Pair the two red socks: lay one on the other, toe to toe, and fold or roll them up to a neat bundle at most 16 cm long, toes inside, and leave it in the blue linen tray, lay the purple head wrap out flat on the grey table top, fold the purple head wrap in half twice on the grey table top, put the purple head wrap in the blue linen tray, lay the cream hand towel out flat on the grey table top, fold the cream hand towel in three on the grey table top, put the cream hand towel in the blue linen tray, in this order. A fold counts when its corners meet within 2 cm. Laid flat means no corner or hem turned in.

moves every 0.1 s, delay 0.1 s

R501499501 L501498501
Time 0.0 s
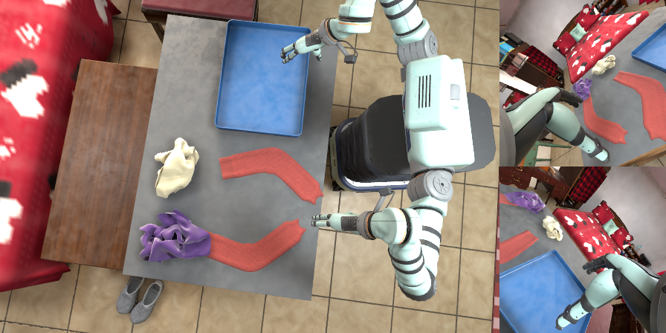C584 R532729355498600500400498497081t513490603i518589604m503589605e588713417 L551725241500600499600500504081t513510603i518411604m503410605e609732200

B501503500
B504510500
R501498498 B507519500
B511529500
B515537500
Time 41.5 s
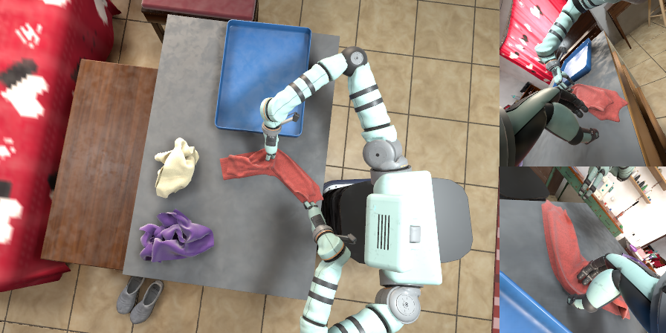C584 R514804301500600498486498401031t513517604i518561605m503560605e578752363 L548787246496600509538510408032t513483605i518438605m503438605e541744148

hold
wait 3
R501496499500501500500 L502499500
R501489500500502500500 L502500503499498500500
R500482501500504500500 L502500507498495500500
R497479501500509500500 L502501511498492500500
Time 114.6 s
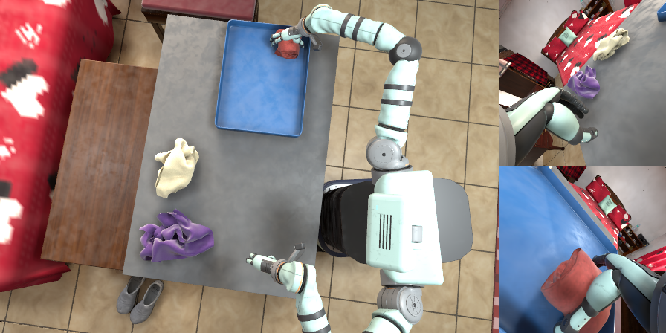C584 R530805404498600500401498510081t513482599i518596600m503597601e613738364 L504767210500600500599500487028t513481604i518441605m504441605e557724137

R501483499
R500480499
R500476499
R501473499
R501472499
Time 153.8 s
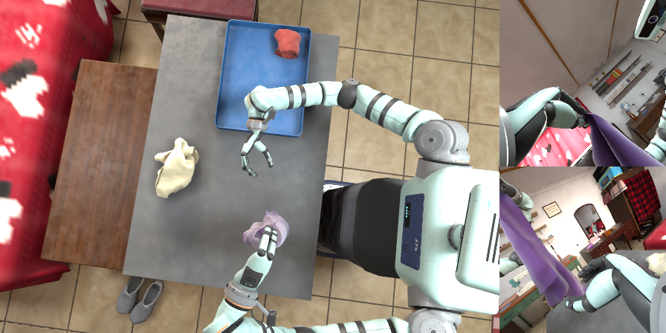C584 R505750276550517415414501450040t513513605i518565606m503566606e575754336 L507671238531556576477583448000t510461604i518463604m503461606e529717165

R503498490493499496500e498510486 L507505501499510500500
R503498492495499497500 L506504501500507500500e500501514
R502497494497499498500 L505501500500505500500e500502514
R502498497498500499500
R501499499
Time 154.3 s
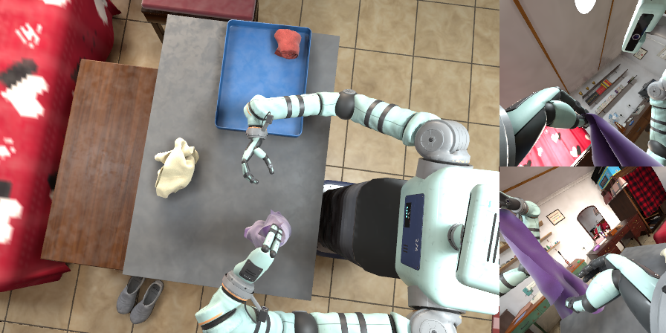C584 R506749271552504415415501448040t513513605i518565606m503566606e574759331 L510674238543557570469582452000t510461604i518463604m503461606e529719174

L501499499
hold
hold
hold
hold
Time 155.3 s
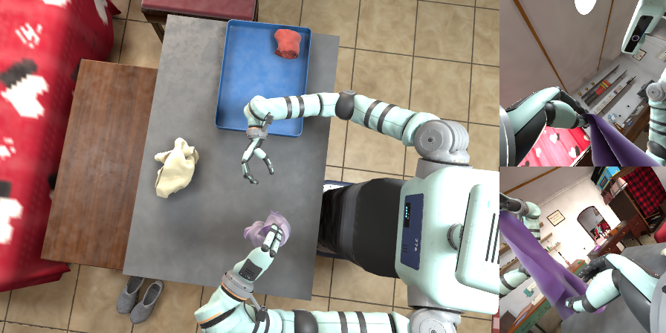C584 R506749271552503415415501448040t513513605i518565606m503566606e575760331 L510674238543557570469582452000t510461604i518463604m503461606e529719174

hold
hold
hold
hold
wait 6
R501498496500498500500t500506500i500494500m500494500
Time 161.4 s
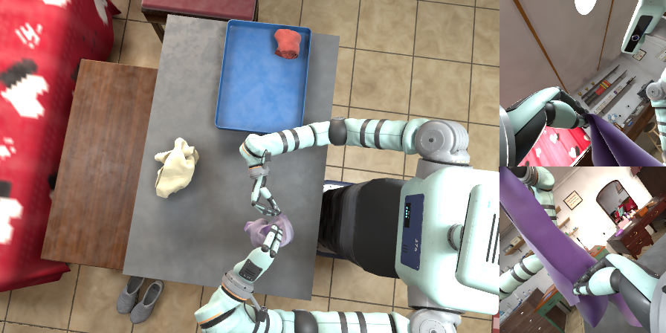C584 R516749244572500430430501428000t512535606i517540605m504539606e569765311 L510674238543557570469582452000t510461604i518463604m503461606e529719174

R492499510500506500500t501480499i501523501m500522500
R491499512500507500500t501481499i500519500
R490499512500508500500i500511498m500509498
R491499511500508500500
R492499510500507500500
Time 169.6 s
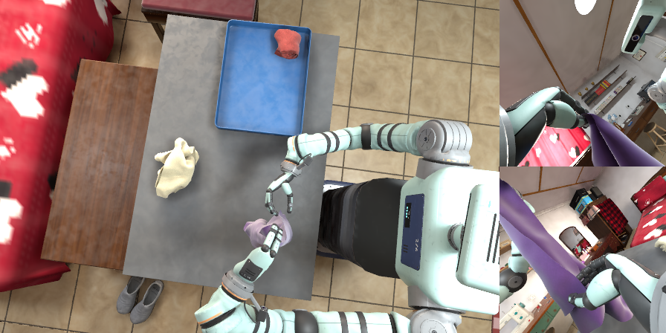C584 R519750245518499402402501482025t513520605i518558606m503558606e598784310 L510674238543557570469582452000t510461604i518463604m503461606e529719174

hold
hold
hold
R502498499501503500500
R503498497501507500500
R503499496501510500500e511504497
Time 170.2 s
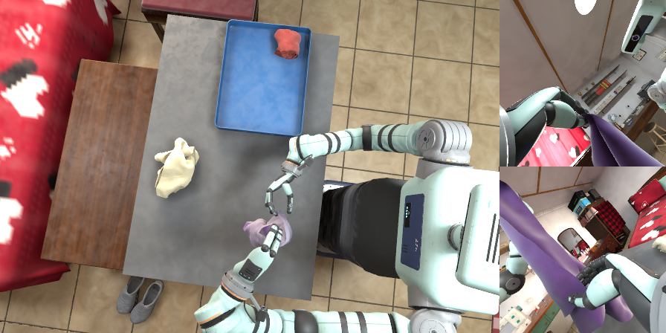C584 R519750245515499401401501485025t513520605i518558606m503558606e600784309 L510674238543557570469582452000t510461604i518463604m503461606e529719174

R503499496501512500500e512503501
R503499497500513500500e513504499
R503498497500513500500e513504495
R503498497500512500500e513504492
R503498497500511501500e512504491
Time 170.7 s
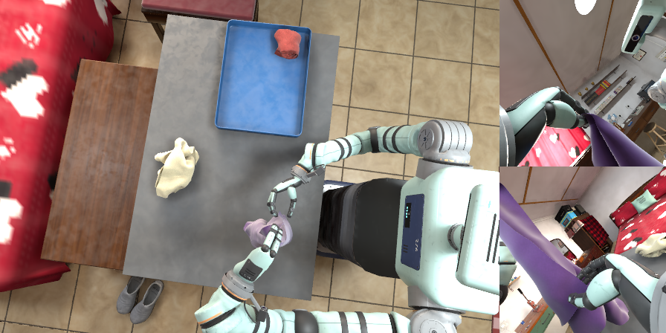C584 R519750243492501400400502508025t513520605i518558606m503558606e607787308 L510674238543557570469582452000t510461604i518463604m503461606e529719174

R503498498500509501500e508503492
R502499499500506500500
hold
hold
R501498500
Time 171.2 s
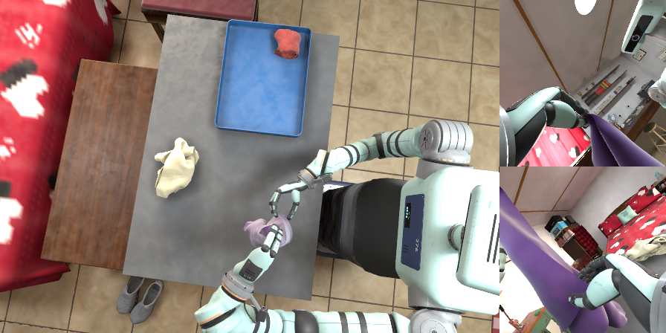C584 R519750243478500402402501522025t513520605i518558606m503558606e612788303 L510674238543557570469582452000t510461604i518463604m503461606e529719174

hold
Rt500504500i500496500m500496500e498499504
R500499500t500506500i500494500m500494500
R498499500t500506500i500494500e495498509
R498498500t500505500i500493500m500494500
R498498501t500505500i500493500m500494500e494497509
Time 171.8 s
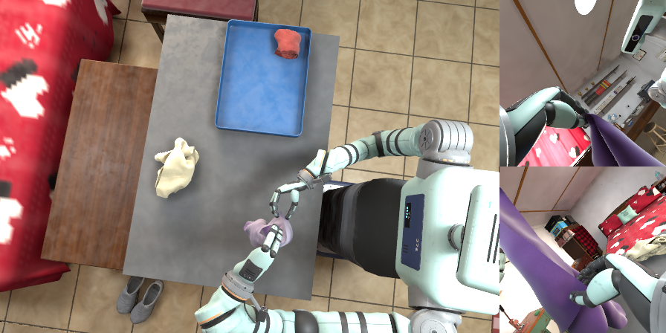C584 R518750243478501402402501522016t513525605i518553606m503553606e611788305 L510674238543557570469582452000t510461604i518463604m503461606e529719174

R498499501t500505500i500493500m500494500
R498499500t500505500i500493500m500494500
R498498500t500505500i500493499m500494499
R498498500t500505500i500493498m500494499
R499498500t500506500i500494498m500494500
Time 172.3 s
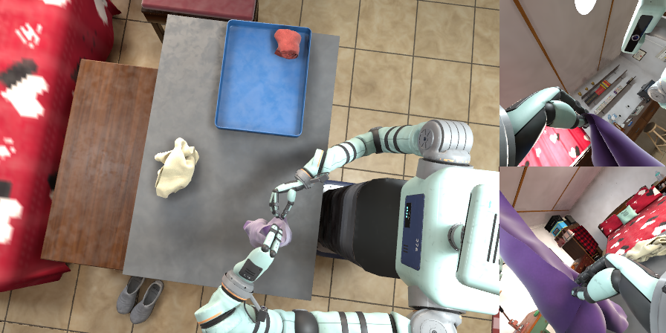C584 R517750243478500402402501522000t513532605i518544606m503544606e609787308 L510674238543557570469582452000t510461604i518463604m503461606e529719174

Rt500507499m500495500
Rt500508499
Rt501509497m501497498
Rt501513495i498493497m501496497
Rt501516495i498491497m501495497
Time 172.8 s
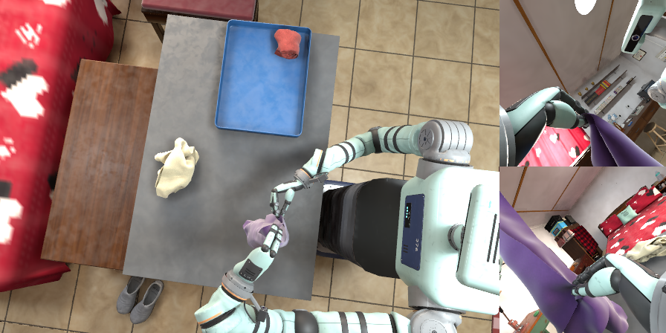C584 R516750243478501402402501522000t512533606i519542606m503540606e608787308 L510674238543557570469582452000t510461604i518463604m503461606e529719174

hold
hold
hold
hold
hold
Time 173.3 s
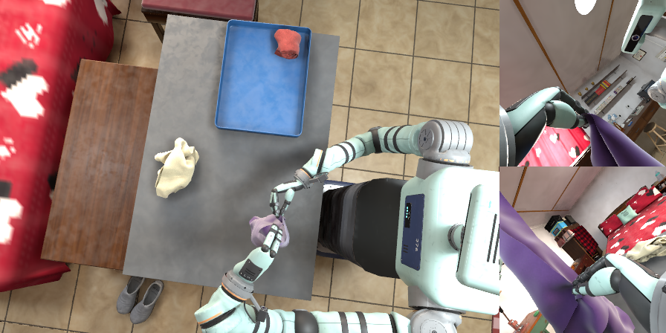C584 R516750243478501402402501522000t512534606i519543606m503541606e608787308 L510674238543557570469582452000t510461604i518463604m503461606e529719174

hold
hold
hold
R501498504501500500500 L501499498499497501500e500503501
R501496509503499500500t502522491i497486494m501492496 L501500497498494501500
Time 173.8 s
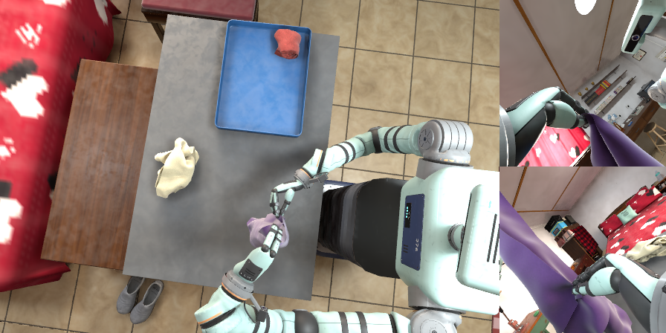C584 R516750243478501402402501522000t512534606i519543606m503541606e608787308 L510674238543557570469582452000t510461604i518463604m503461606e529719174

R500494514504499499500t504531485i497480490m501489494 L500501496497491501500e501508496
R500493518505499499500t504533483i496479489m501488493 L498502494496489502500
R499493518507498499500m501488493 L497503493496488502500
R498492517507498499500 L498502493496487502500
R501498499500500500500 L502498500500501500500
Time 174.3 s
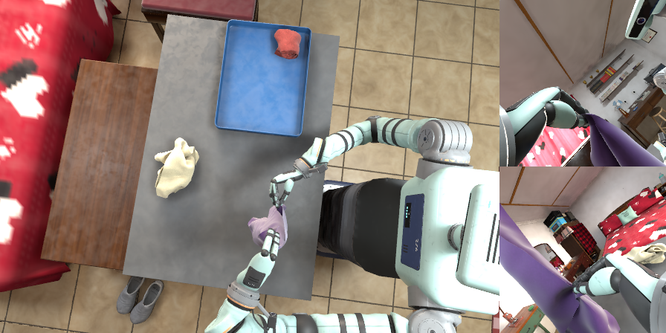C584 R516748251480509402402501520000t512537605i518541605m504539605e605783318 L508676235529562573476578443000t510461604i518462604m503461606e530723170

hold
Ri497479489
hold
hold
hold
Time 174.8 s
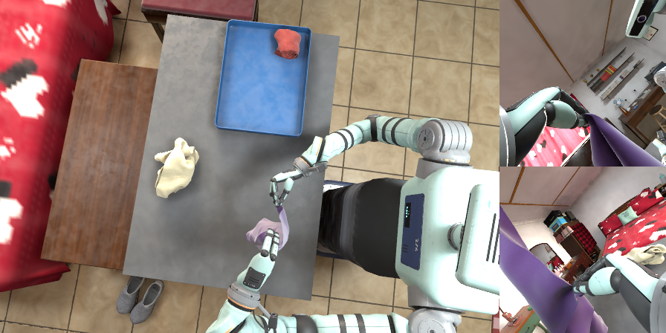C584 R515748251480509402402501520000t513537605i518541605m503536604e605783317 L508676236529562573476578443000t510461604i518462604m503461606e529723170

hold
Rm501494496
hold
hold
hold
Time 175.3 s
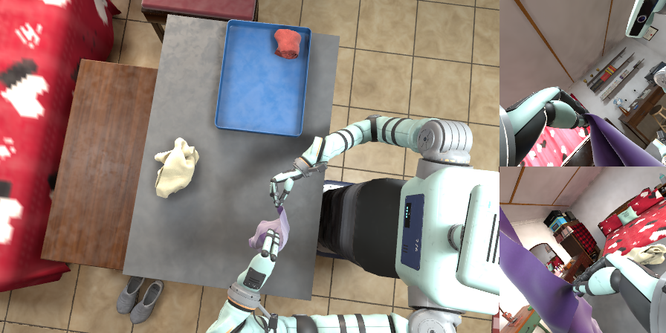C584 R516748251480509402402501520000t514537605i519542605m504535603e605783317 L508676235529562573476578443000t510461604i518462604m503461606e529723170

hold
hold
hold
hold
hold
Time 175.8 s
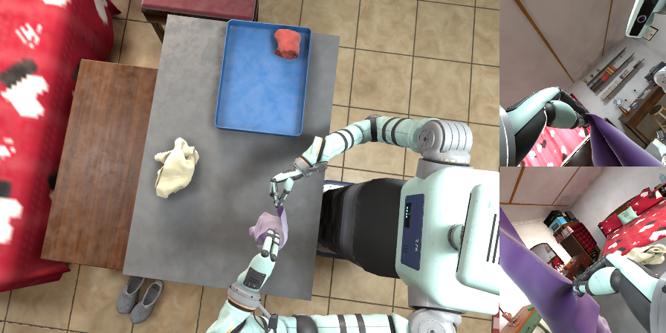C584 R516748251480509402402501520000t514537605i519542606m504534603e605783317 L508676235529562573476578443000t510461604i518462604m503461606e529723170

hold
hold
hold
hold
hold
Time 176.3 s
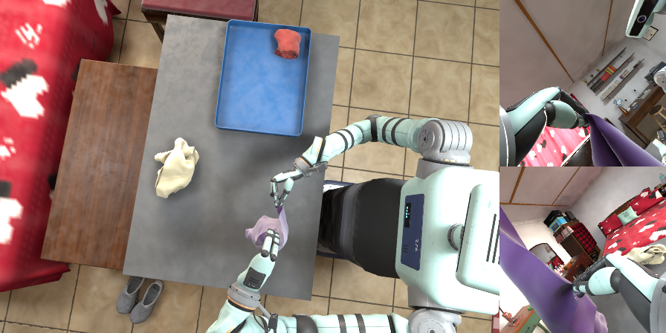C584 R516748251480509402402501520000t514537605i519543606m504533602e605784317 L508676235529562573476578443000t510461604i518462604m503461606e529723170

hold
hold
hold
hold
hold
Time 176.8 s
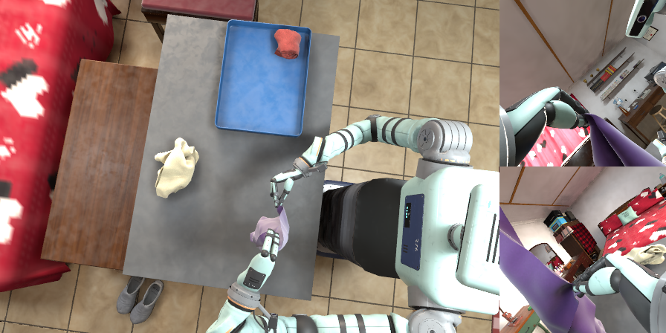C584 R516748251480509402402501520000t514538605i519543606m504533602e605783317 L508676235529562573476578443000t510461604i518462604m503461606e529723170

hold
hold
hold
hold
hold
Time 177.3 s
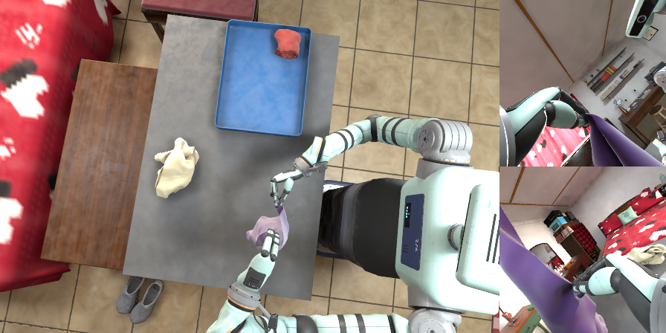C584 R516748251480509402402501520000t514538605i519543606m504533602e605784317 L508676235529562573476578443000t510461604i518462604m503461606e529723170

hold
hold
hold
hold
hold
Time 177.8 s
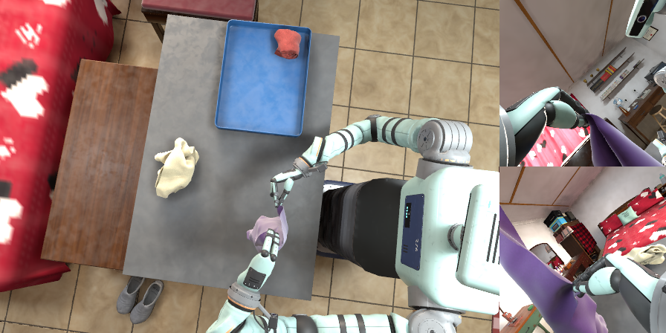C584 R516748251480509402402501520000t514538605i518543606m504533602e605783317 L508676235529562573476578443000t510461604i518462604m503461606e529723170

hold
hold
hold
hold
hold
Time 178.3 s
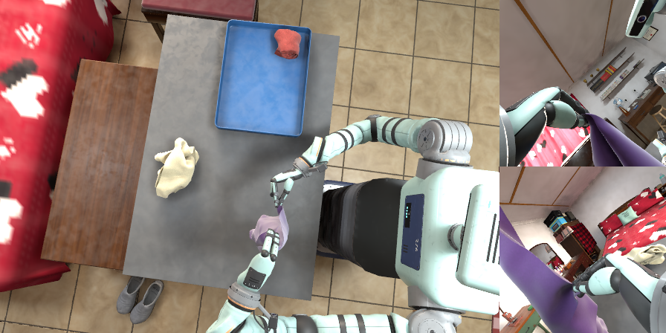C584 R516748251480509402402501520000t514538605i518543606m504533602e605783317 L508676235529562573476578443000t510461604i518462604m503461606e529723170

hold
hold
hold
hold
hold
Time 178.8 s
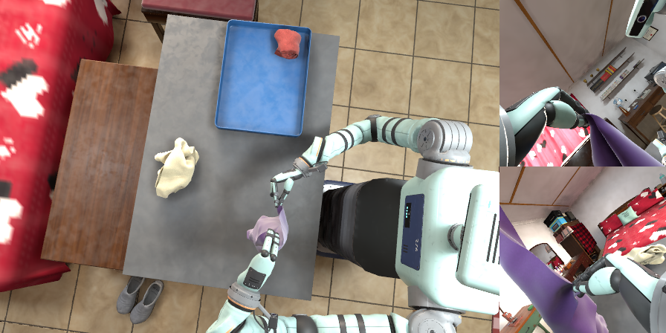C584 R516748251480509402402501520000t514538605i518543606m504533602e605783317 L508676235529562573476578443000t510461604i518462604m503461606e529723170

hold
R500496503502499500500 L500500498499497500500
R498493508505499500500 L499501496498494501500
R496490512507498500500 L497501494497491501500
R496489515509497500500 L496501492497489501500
R495488516510497500500 L495502492496488501500
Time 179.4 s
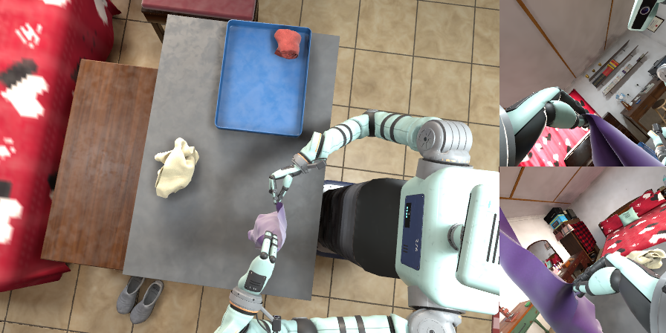C584 R514746254482515403402499518000t514538605i519543606m504533602e601780323 L507677234523564573480577439000t510461604i518462604m503460606e530724167

R494487516510498500500 L495502492495488501500
R493486515510498500500 L495502492495488501500
R494486515510498500500 L495503492496488501500
R494486514510498501500 L494503493496488501500
R493487513510498501500 L494503493495487500500
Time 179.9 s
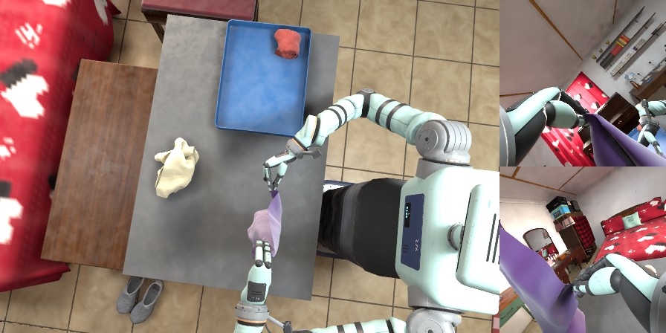C584 R511741263487533407401497513000t514538605i519543606m504533602e592768336 L502679230505571571494571430000t510460604i518461604m503460606e531725159

R492487513511498500500 L494503493495487500500
R492486512511499500500 L493503494495488500500
R492486511510500501500 L493503494495488500500e502499493
R492486510510500501500 L494503494495487499500
R492487509511500500500 L493503495495487499500
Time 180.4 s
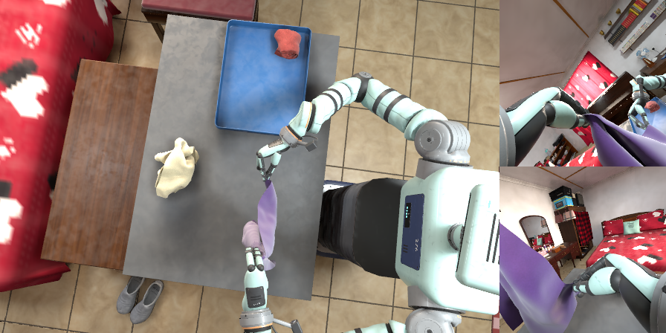C584 R506735271488551415401493509000t514538605i519543606m504533602e584755344 L497682226489577563512564424000t510460604i518461604m503460606e533725153

R492487508511500500500 L493503495495488499500
R492486508511500501500 L492504495495488499500
R492486507511501501500 L492504496495487498500
R491486507511501501500e486481499 L492504496495487498500
R491486506510501500500 L492504496495488498500
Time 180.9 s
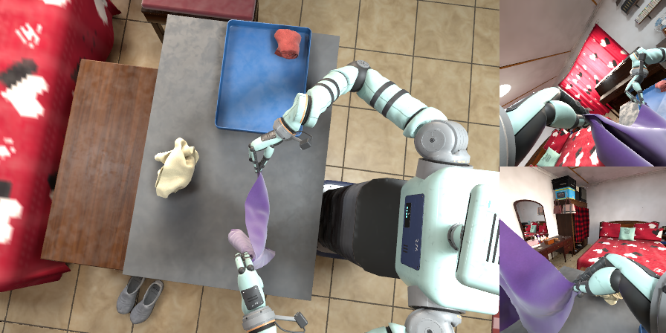C584 R500729276488568427401490508000t514538605i519544606m504533602e577741348 L492685223477583551533556424000t510460604i519460605m503460606e534722148

R491486505510502500500 L492504496495488498500
R491486506511502501500 L492505497496488498500
R491486506511501501500 L491505497496488497500
R490485505511502500500 L491505497495487497500e498494503
R489485504511502500500 L490505497495487497500
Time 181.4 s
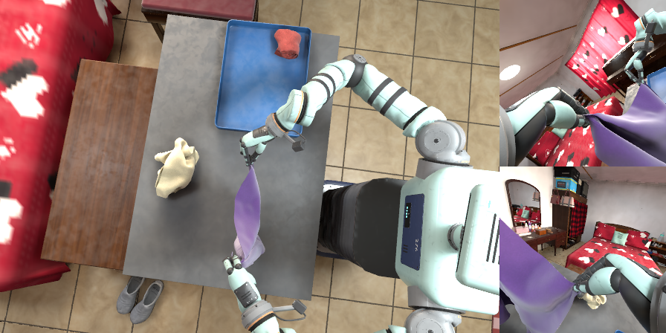C584 R494722281486581442401488508000t514539605i519544606m504533602e570730347 L486689221472588538553547429000t510460604i519460605m503460606e535718146

R489486503511502500500 L490505497496488496500
R489486503511502501500 L489505497496488496500
R489486503511502501500 L489505497496488497500t506472485
R489486502511502501500 L489506498497488497500
R489486501512503501500 L488506499497487496500
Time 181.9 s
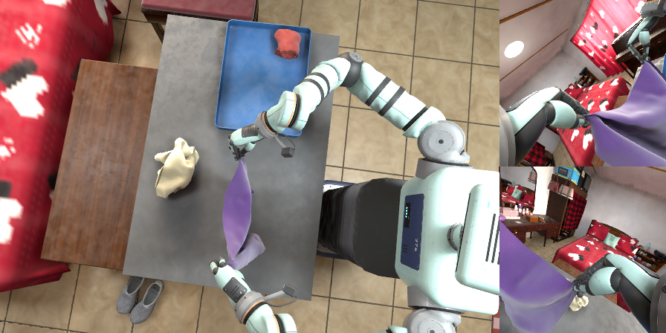C584 R487716284484591461401486509000t514539605i519544606m504533602e563718342 L479693219471593523571537441000t510460604i519460605m503460606e534713148

R488487501512503501500 L487507499497487496500
R487487502512503501500 L487507499497487496500
R487487501513504502500 L486508499497488496500
R487487501513504502500 L486507500498488496500
R487488501512504502500 L487507500499488497500
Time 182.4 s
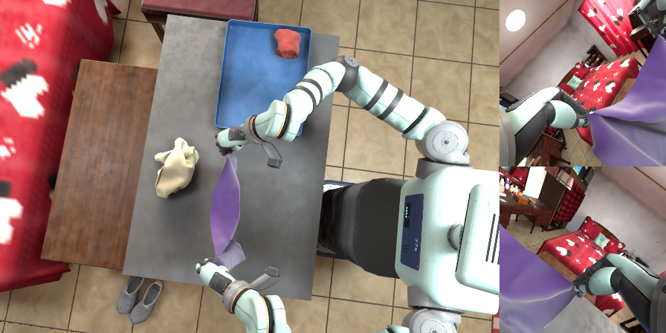C584 R479709286480597484402482511000t514539605i519544606m504533602e557708335 L471698217475596511587527458000t510460604i519460605m503460606e532709152

R489489500510504502500 L488506501499490497500
R492491500508504501500 L491504501499493498500
R495494500506503501500 L495502500499495499500
R499497499 L499501500499497499500
hold
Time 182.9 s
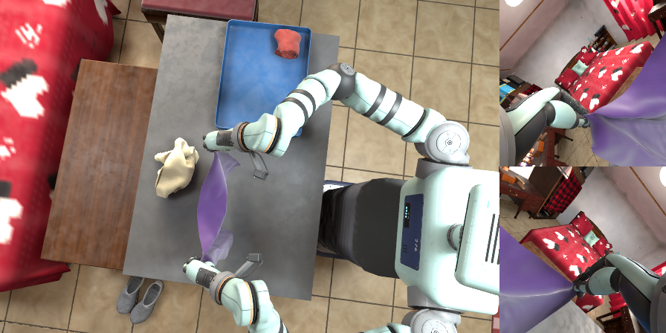C584 R473705287478598503403478514000t514539605i519544606m504533602e553702327 L464702217479598506594521473000t510460604i519460605m503460606e531707157

hold
hold
hold
L501498499
hold
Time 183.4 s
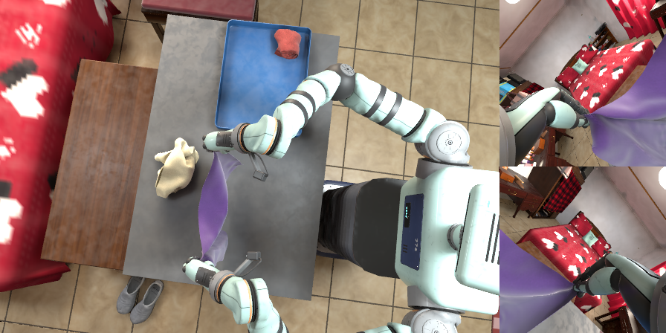C584 R473704287478597503404477514000t514539605i519544606m504533602e553702327 L464702217480598505594521473000t510460604i519460605m503460606e530707158

R502498500
L502498500
hold
hold
hold
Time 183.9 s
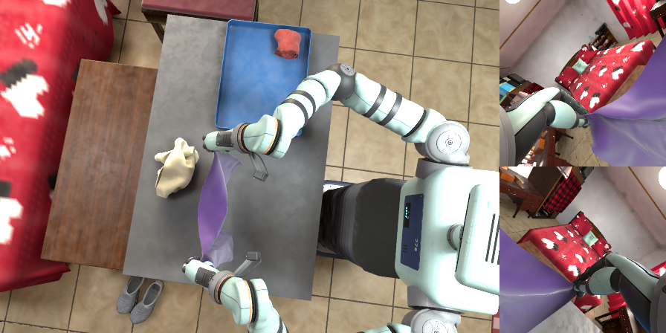C584 R473704287478597503404477514000t514539605i519544606m504533602e553702327 L464702217480598505594521473000t510460604i519460605m503460606e530707158

hold
hold
hold
hold
hold
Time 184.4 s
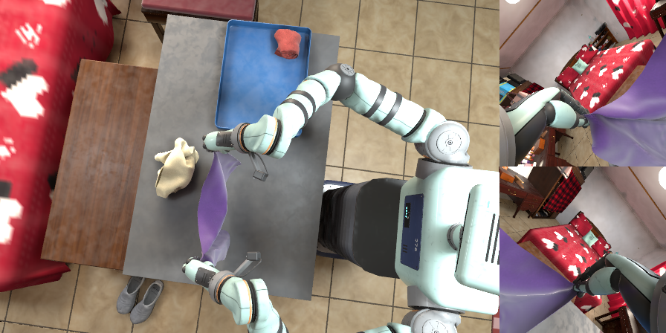C584 R473704287478597503404477514000t514539605i519544606m504533602e553702327 L464702217480598505594521473000t510460604i519460605m503460606e530707158

hold
hold
hold
hold
hold
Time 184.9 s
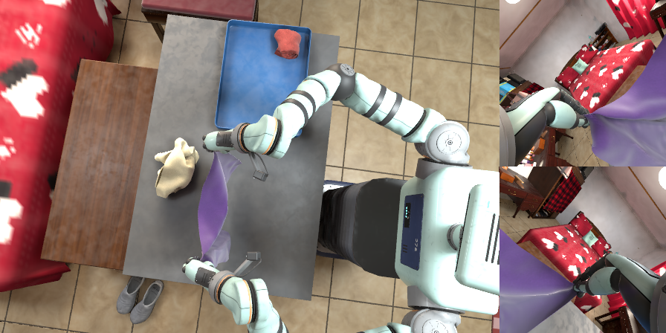C584 R473704287478597503404477514000t514539605i519544606m504533602e553702327 L464702217480598505594521473000t510460604i519460605m503460606e530707158

hold
hold
hold
hold
hold
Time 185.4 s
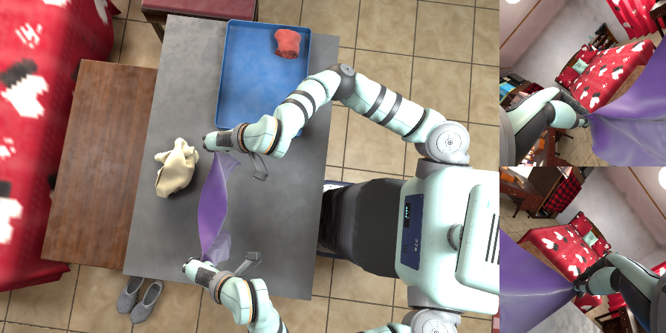C584 R473704287478597503404477514000t514539605i519544606m504533602e553702327 L464702217480598505594521473000t510460604i519460605m503460606e530707158

hold
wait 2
R506499500500500499500 L506498499
R511499499500499498500 L511498497500500498500
R516498499499499497500 L516498496499500497500
R520498499499499496500 L519498496499500496500
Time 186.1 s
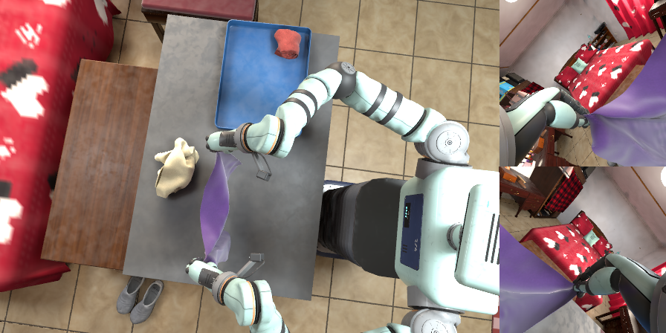C584 R476705287480598503403479513000t514539605i519544606m504533602e553702328 L467702216481598505594519473000t510460604i519460605m503460606e531706156

R521499500500499495500 L521498495499500495500
R521499500500499495500 L521498495498500496500
R520498499499499496500 L520499495498500496500
R520499498499498495500 L520499495499501495500
R521499499500498495500 L520498496499501495500
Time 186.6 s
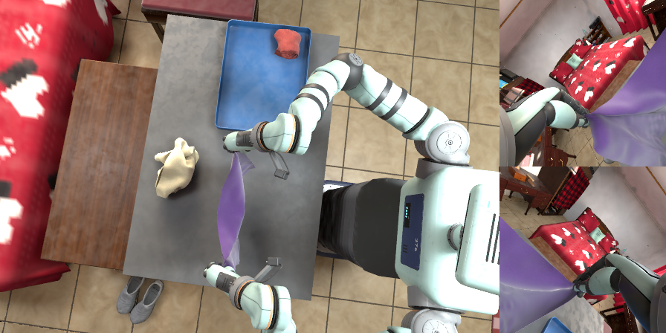C584 R487705287487599501401487511000t514539605i519544606m504533602e556700333 L478702214489599502595512472000t510460604i519460605m503460606e533704151

R521499499500499495500e504498505 L520498496499500495500e502497495
R520499499499499495500 L520499496499500495500
R520499499499499495500 L520499496499500496500
R521499499500499495500 L520499496498501496500
R521499498500499495500 L521499496498501495500
